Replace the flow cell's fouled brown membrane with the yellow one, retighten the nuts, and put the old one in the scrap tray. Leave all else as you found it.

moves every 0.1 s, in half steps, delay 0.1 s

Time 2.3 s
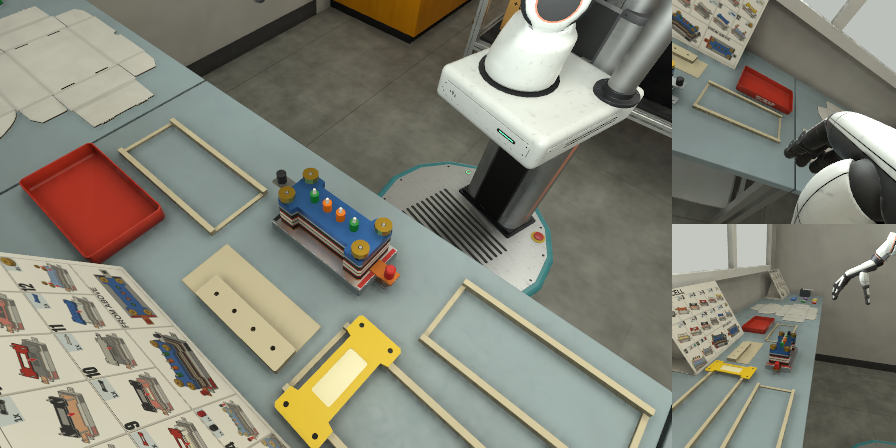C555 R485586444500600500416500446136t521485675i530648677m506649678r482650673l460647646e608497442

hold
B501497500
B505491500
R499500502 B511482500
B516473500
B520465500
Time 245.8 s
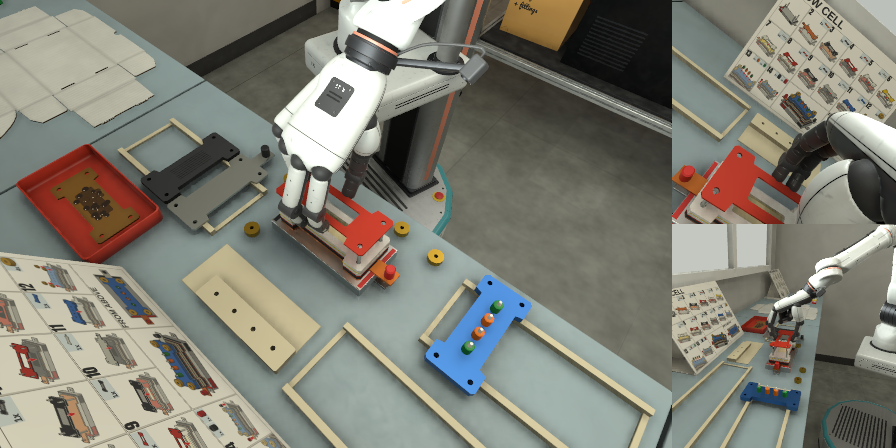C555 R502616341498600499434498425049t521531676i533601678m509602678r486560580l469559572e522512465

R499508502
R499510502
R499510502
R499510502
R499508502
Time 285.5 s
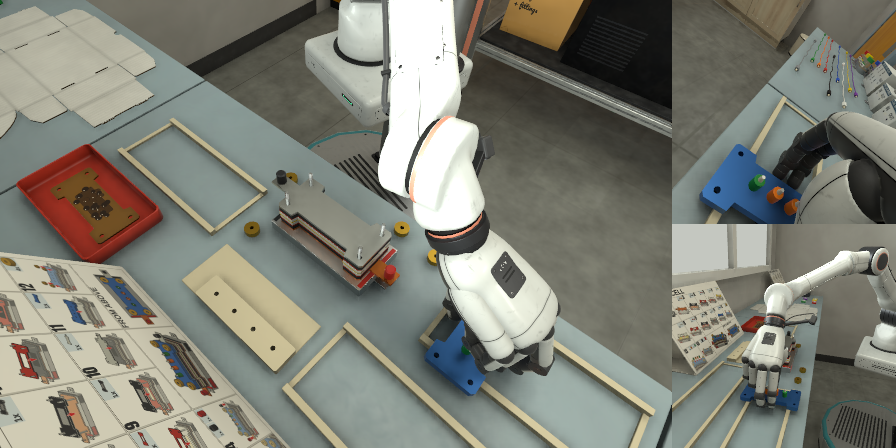C555 R554635302502600498575498434058t521527677i534605678m509606678r486557594l470556585e523540419

Rt500509500i500491500m500492500
Rt500512500i500488500m500488500
Rt500501500i500499500m500494500
Rt500508498i499496498m500500498r500500498l501500498
Rt501516496i499493497m500497497r500500496l501500496
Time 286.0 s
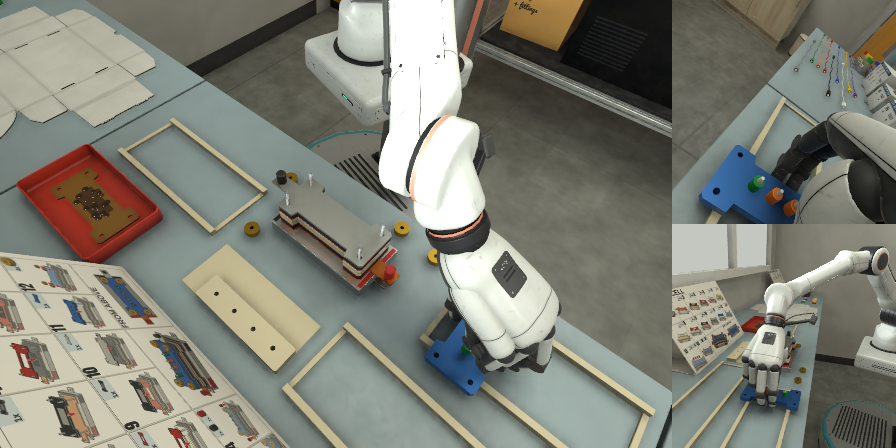C555 R554635301502600498575498434051t521528677i534600679m509600679r486557594l470556585e523540419

Rt502522495i499490498m500494497r500500496
Rr500500496l501501496
Rt502520496i498488498m499491498r500500496l501501496
R499494502r500500496
R499492502r500501496l500501497
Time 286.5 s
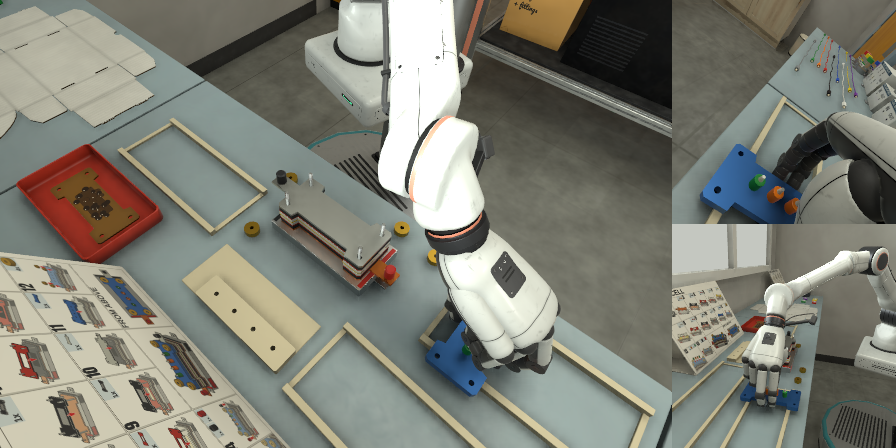C555 R554635302502600498575498434049t521531676i534601678m509601677r486557587l470557578e523540419

R499486502r500501496l500501497
R499482502
R499478502r499501496l500501497
R499474502
R499476502
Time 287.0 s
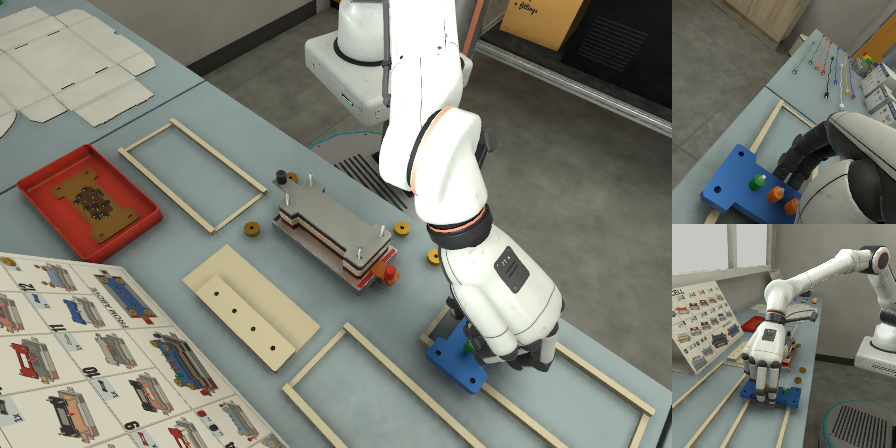C555 R554632302502600498575498434049t521531676i533600678m509601678r486558582l470558574e523539420

R501482502r500502498l500501499
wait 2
Rr499502499
hold
R499494504
R494484509500504500500
R486470513500512500500
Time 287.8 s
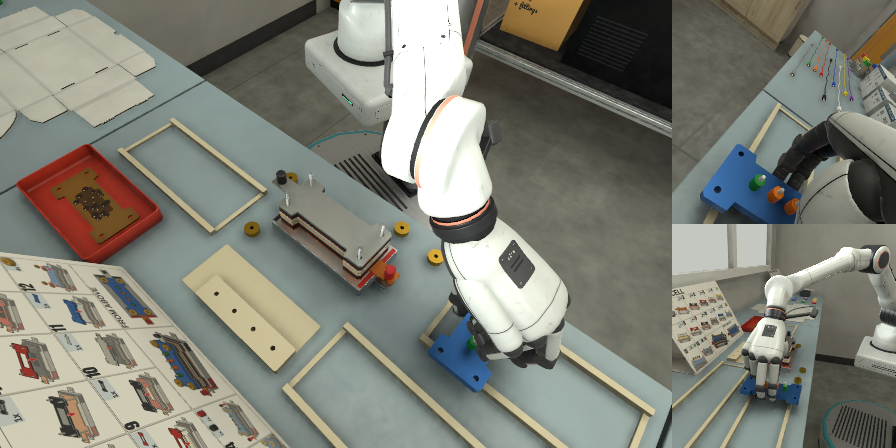C555 R554630302502600498575498434049t521531676i533600678m509601678r485561579l469560573e523539421

R471454523500526500500
R455444537500540500500
R439434548500552500500
R434430552499558502500
R434442552499556502500
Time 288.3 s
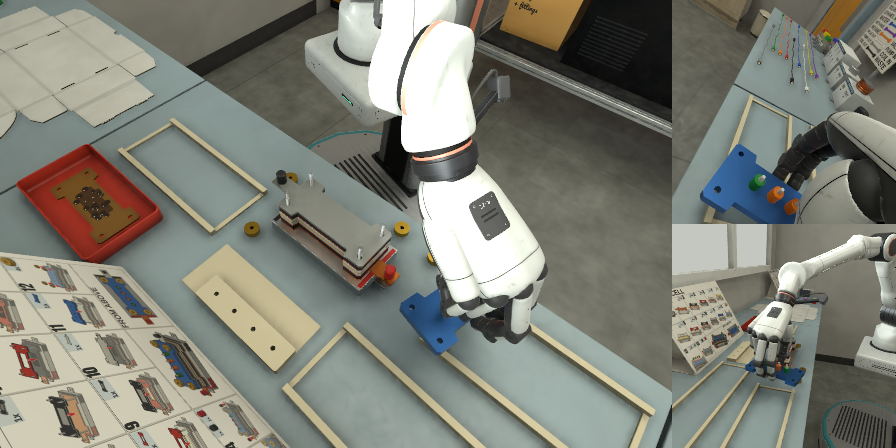C555 R544618309502600498552497415048t521531676i533600678m509601678r485561579l469560573e522526435

R436458551501554502500
R439474548501552502500
R442482546501552502500
R442490546503550503500
R442494546503550505500
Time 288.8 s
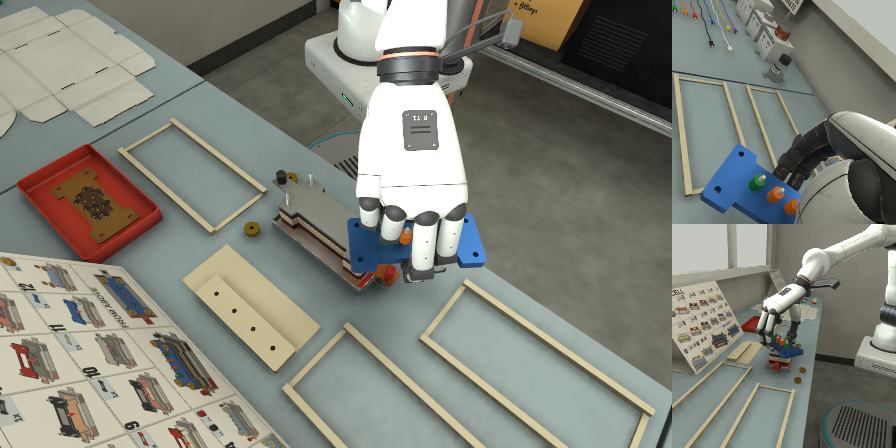C555 R527608322502600496501496400048t521531676i533600678m509601678r485561579l469560573e522515456

R439494548501552504500
R439494548501554504500
R437498547503554503500
R440508546503552503500
R450516538503542505500
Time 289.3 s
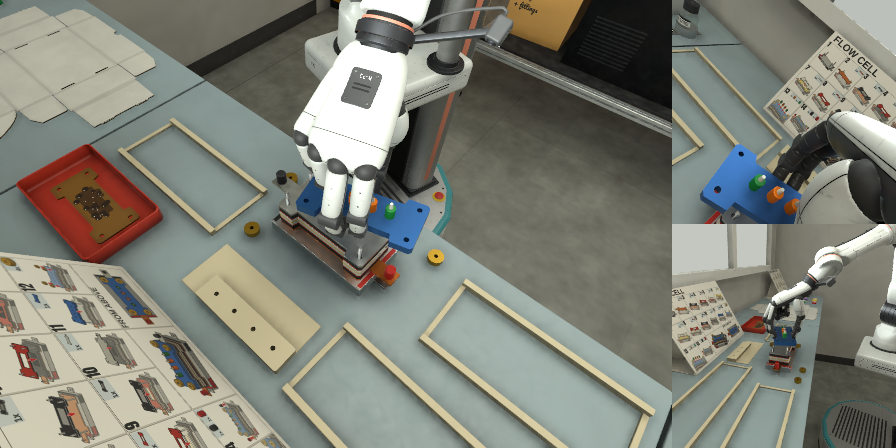C555 R510608335501600496453497412048t521531676i533600678m509601678r485561579l469560573e522512467

R471524523503524505500
R487520509503510503500
hold
R499500502
hold
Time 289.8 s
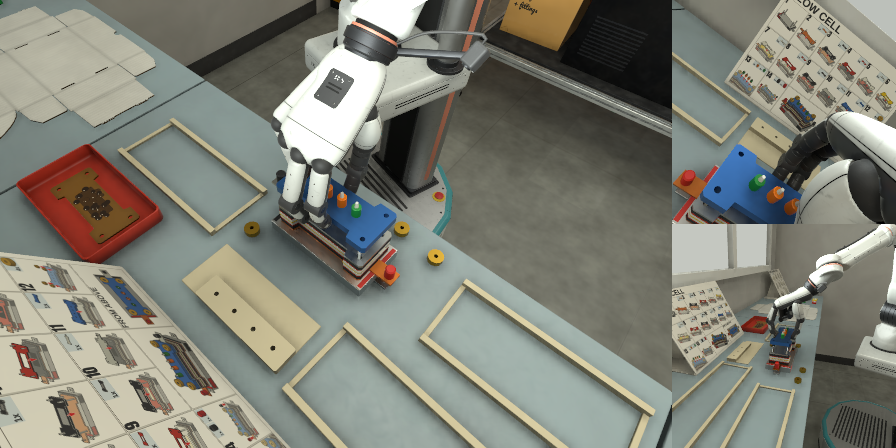C555 R503613341499600497435498424048t521531676i533600678m509601678r485561579l469560573e522512467

hold
hold
R499500504499502502500
R497504503
R499506502
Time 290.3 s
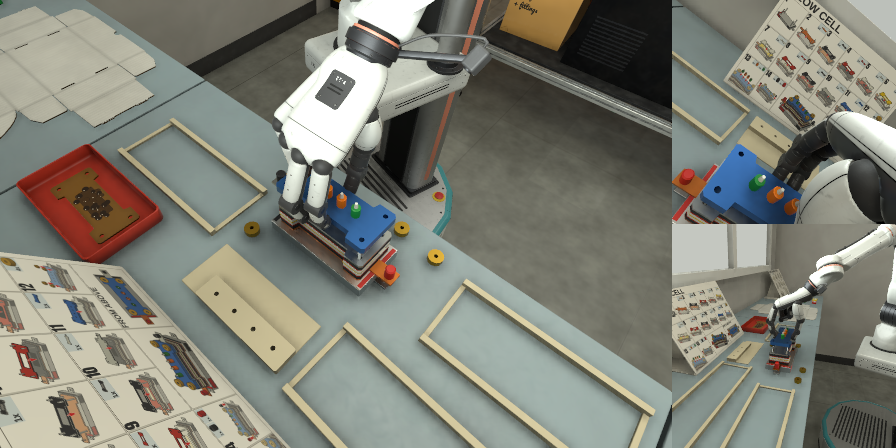C555 R502614341498600498434497425048t521531676i533600678m509601678r485561579l469560573e522512466

R499506502
R499506502
R499506502
R499506502
R499508502
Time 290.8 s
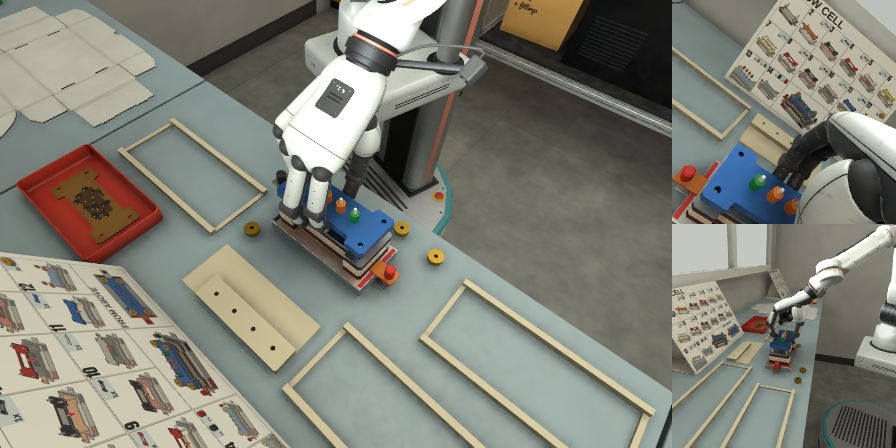C555 R502617341498600498434497425048t521531676i533600678m509601678r485561579l469560573e522512465

R499508502t501520496m500492498
R499508502
R499508502
R499508502
R501506502
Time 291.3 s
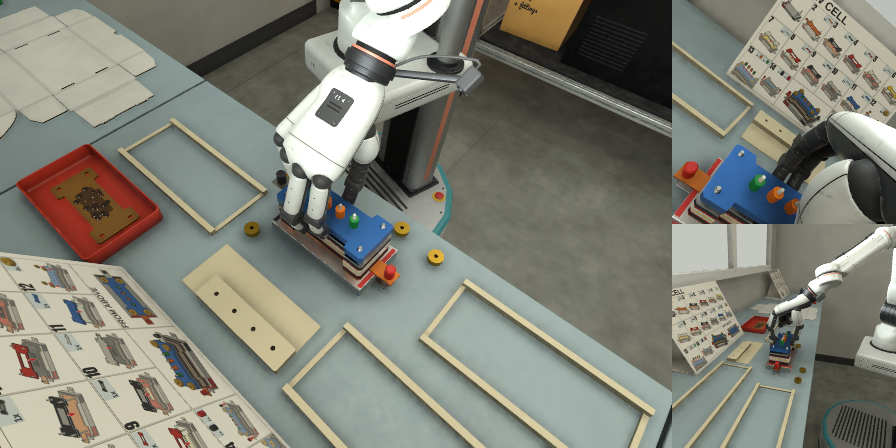C555 R502620341498600498434497425048t521531676i533600678m509601678r485561579l469560573e522512464

R501504502
hold
hold
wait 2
R499498502t501516497i499491498m500493498
Rt500506499i500497499m500497499
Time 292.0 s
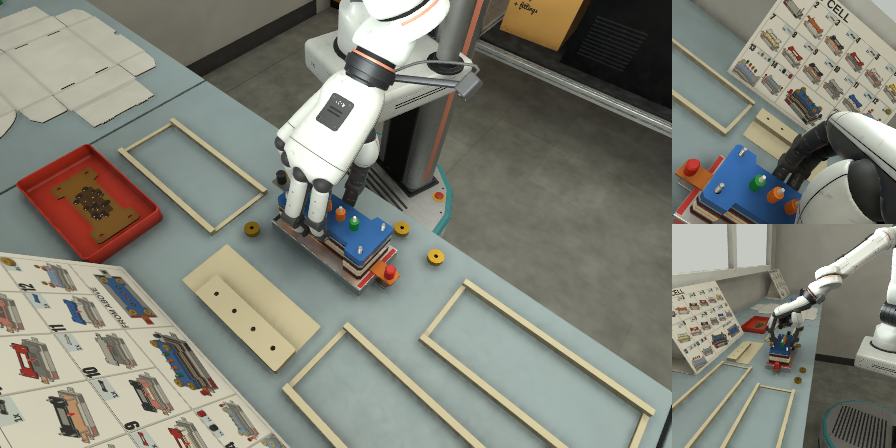C555 R502621341498600498434497425048t521531676i533600678m509601678r485561579l469560573e522512463

Rt500499500i500501500m500501500
Rt500499500i500501500
Rt500499500i500502500m500502500
Rt500498500i500502500m500502500
Rt500497500i500504500m500504500
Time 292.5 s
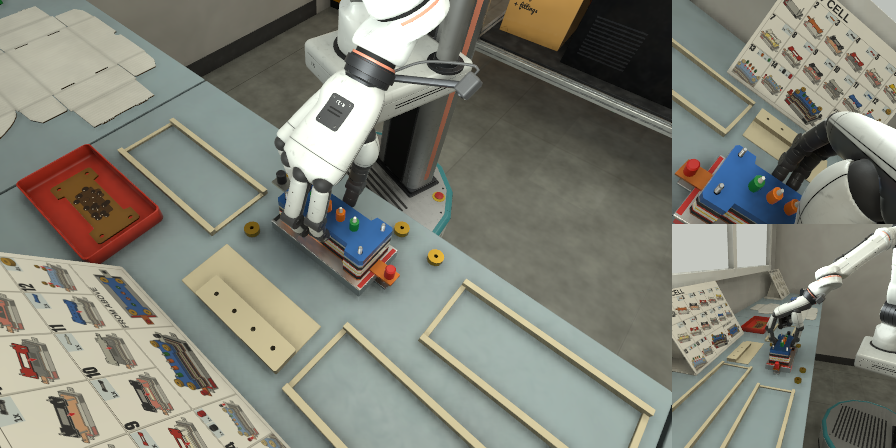C555 R502621341498600498434497425053t521528677i534603678m509603678r485561579l469560573e522512463

Rt500497500i500503500m500503500
Rt500499500i500503500r500498505l501498503
Ri500501500l500498504
Rt501501500r500498510l501497508
R499496504r500499507l501499504
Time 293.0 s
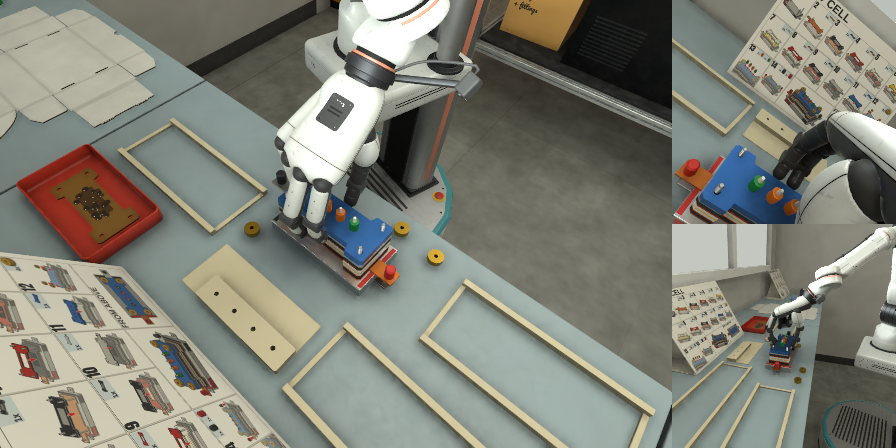C555 R502621341498600498434497425059t521526677i534607678m509606678r486559584l469557576e522512463

R499494504r500500505
R499484502r500500503l500500502
R499472502r500500503
R499460502l500500502
R499454502r500499502l501500502
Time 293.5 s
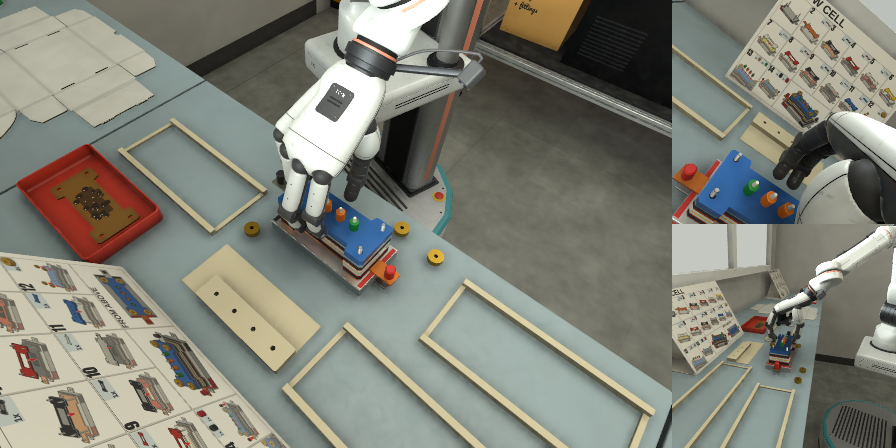C555 R502617341498600498434497425059t521527677i534607678m509606678r486558592l469556582e522512465

R500448500l501500502
R500448500501500498500
R500474500503500497500l501499501
R500498500505498497500
hold
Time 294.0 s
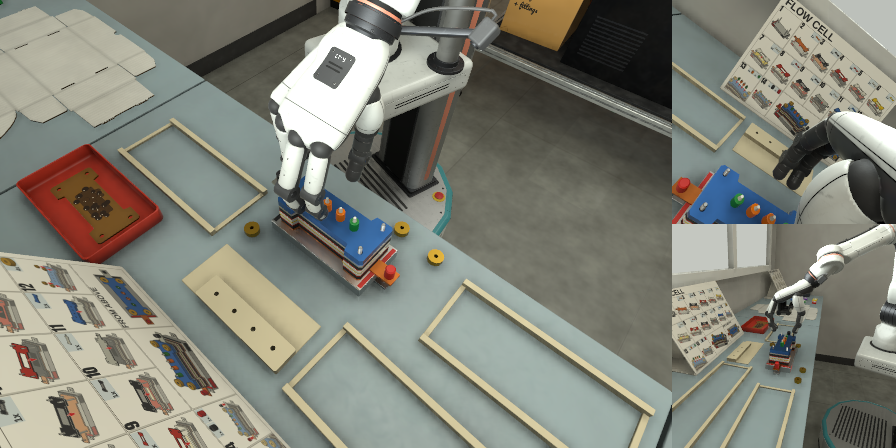C555 R502607341499600499434499425059t521527677i534607678m509606678r486557594l470556584e522511468

Rl500500501
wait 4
Rt500499500i500501500m500499500
Rt500491502i498511502m499489495
Rt500477502i494526502m498464471
Rt500466500i493533500m499461448
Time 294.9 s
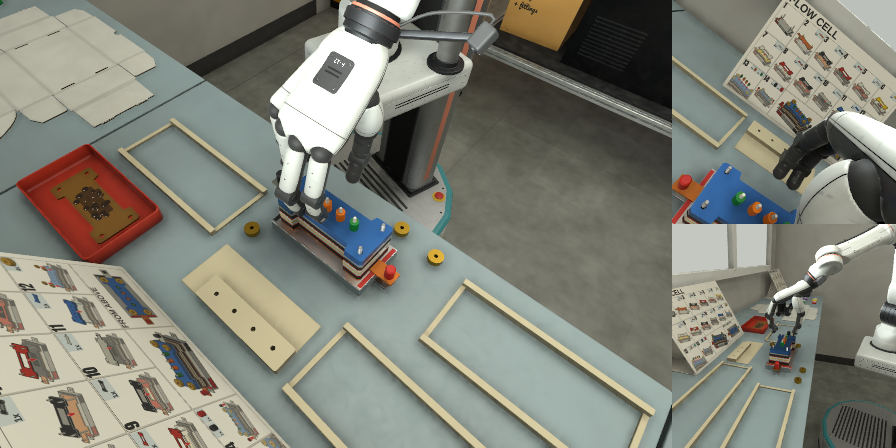C555 R502607340500600500435500424061t521524677i533610679m509603677r486557594l470555585e522511467

Rt500469497i492528496m501472441
Rt500480497i493515496m502490464
Rt500492498m501498481
Rm500500492
Rm500500495
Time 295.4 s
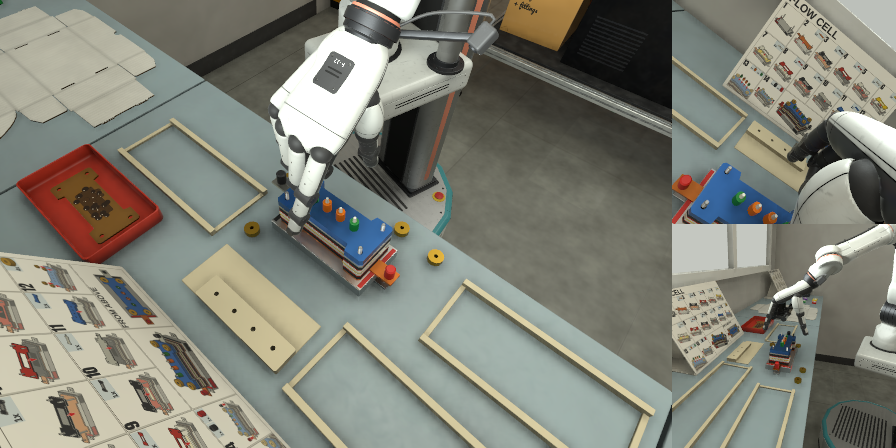C555 R502607340499600500435500424099t521484675i522647677m509562610r486557594l470555585e522511467

R503496503500504500500t500508501i500496501
R509492505500512500500t500511501i500491501
R519492505500524500500t500513501i500488502
R533496509500542500500t500512500i500486500
R545502510500558500500t500512500i500487500
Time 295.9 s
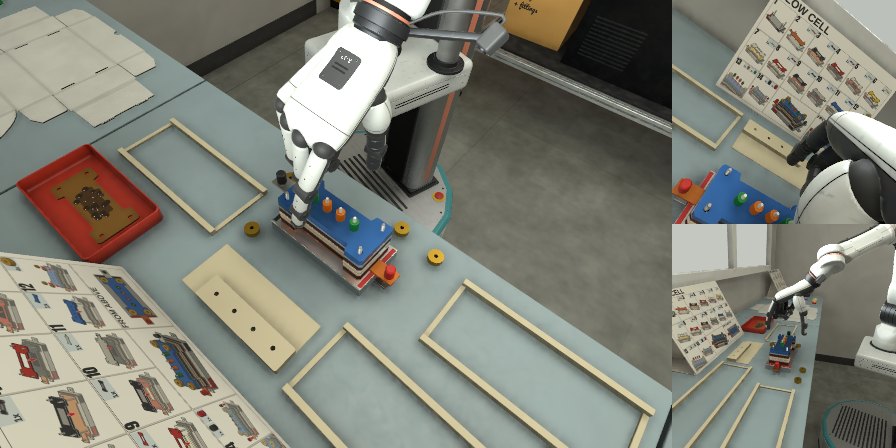C555 R505606341500600500428500431083t521496677i522638678m509562605r486557594l470555585e523512466

R551504512502566501500t500511500i500489500
R555506513502572501500t500512500i500489500
R556508513502574501500t500511500i500488500
R556526513504572499500t500510500i500489500
R553556512504568499500t500510500i500488500
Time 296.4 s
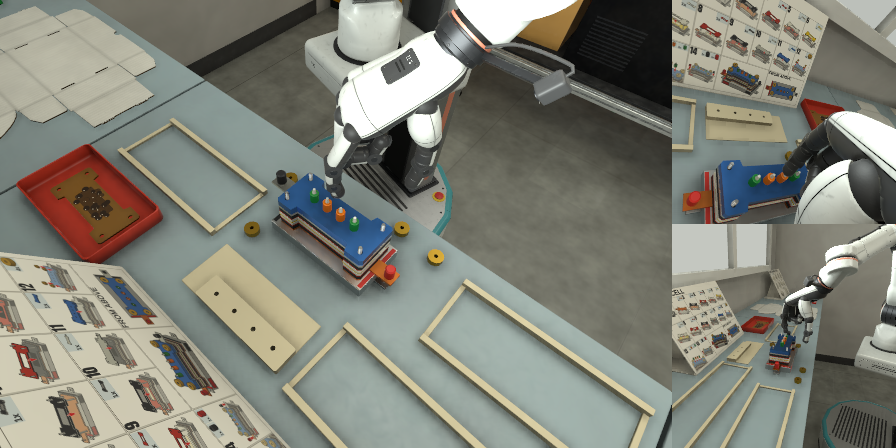C555 R519607344499600498401499488054t521515677i522618678m509562605r486557594l470555585e530517452

R547580511502562499500t500509500i500488500
R539586509502550499500t500509500i500488500
R527574507502536499500t500509500i500488500
R515550506502520499500t500510500i500495500
R507530506501510496500t500509500i500495500
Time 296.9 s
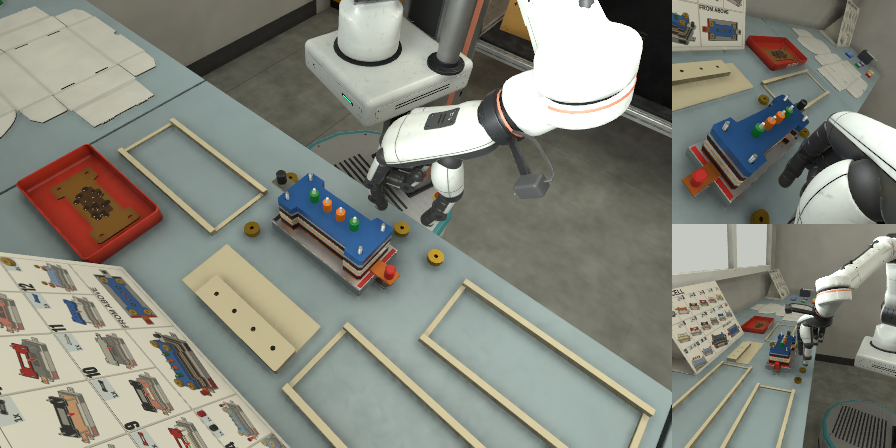C555 R530626345498600500408499539031t521529677i522600678m509562605r486557594l470555585e537529432

R501510502501504498500t500503499i500494499m500500499r500500499l500500499
R499500502t500501500i499498500m500500501r500500501l501500500
Rt500502499i500497499m500500501r500501500
Rt501510498i501492498m500500498r500501498l501500498
Rt500499500i500499500m500501500r500500499l500501500
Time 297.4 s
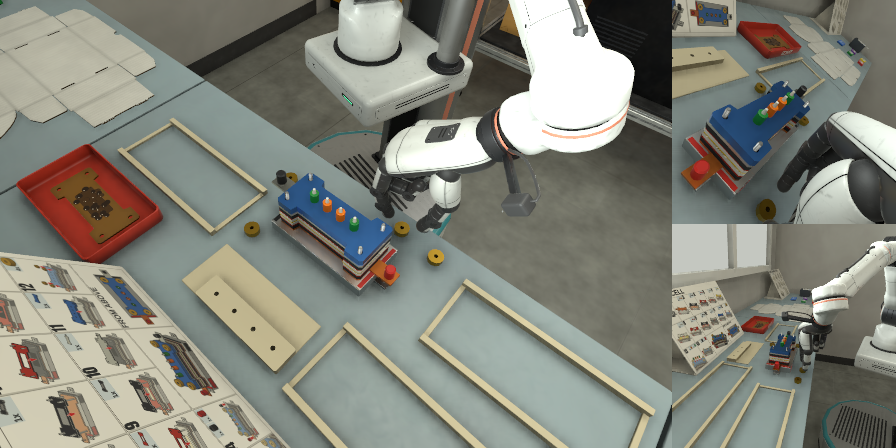C555 R531630346499600501410499544020t521536676i522595678m509561606r486557594l470555585e538531430

Rt500504499i500495499m500500498r500500499l500500499
R498498501t499497501i499505501m500500502r500500501l500500501
Rt500499501r500500501
hold
hold
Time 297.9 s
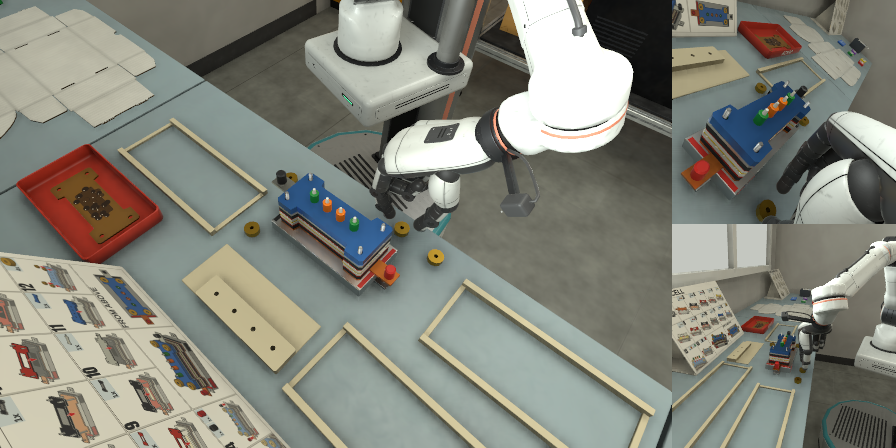C555 R531630346499600501410499544017t521539676i522593678m509562605r486557593l470556584e538531430

R500512500
R500526500
R499530502
R499524502
hold
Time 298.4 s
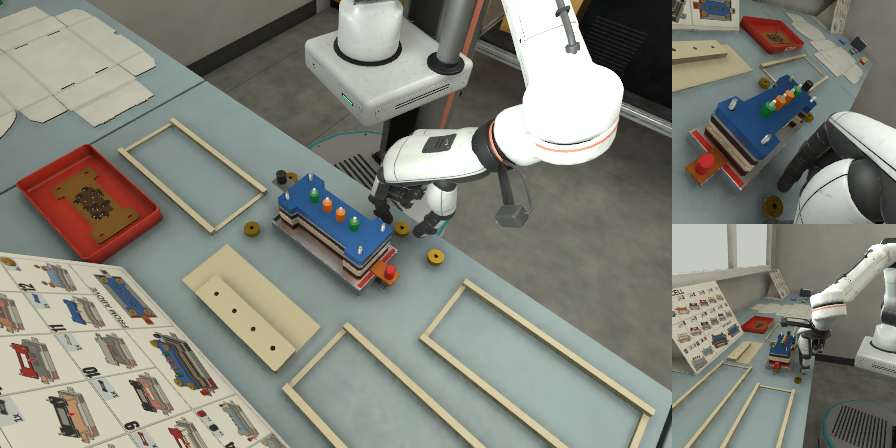C555 R531635346499600501410499544018t521538677i522594678m509562606r486557594l470556584e538533428

R499502502
hold
hold
Rt500503500i500499500
Rt500509500i500493500
Rt500512500i501489500
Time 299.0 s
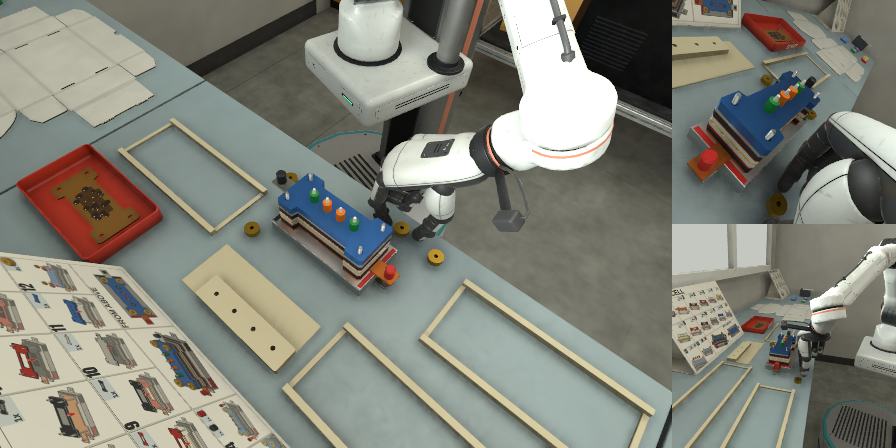C555 R531636346499600501410499544017t521540677i522594678m509562606r486557594l470556584e538533428

Rt500503500i500495500
Rt500504499i500498499m500500498r500500499l500500499
Rt501508497i501493497m500500495r500500496l501500496
Rt501512496i501490496
Ri501490497m500500495r500500496l501501496
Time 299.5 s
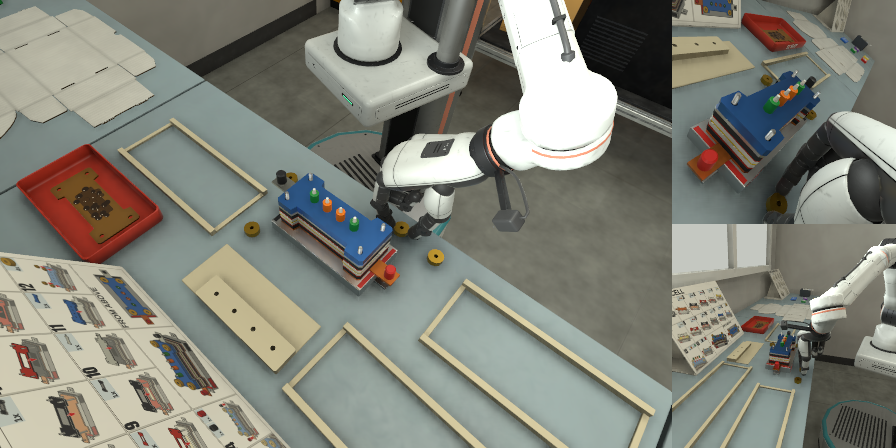C555 R531637346499600501410499544008t522546676i522588678m509562603r486557591l470556582e538533428

Rt501512497i502489497m500500495r500500496l501501496
Rr500500496
R499494502m500500496r500501496l500501497
R499490502i501489497m500500496r500501496l500501497
R499486502
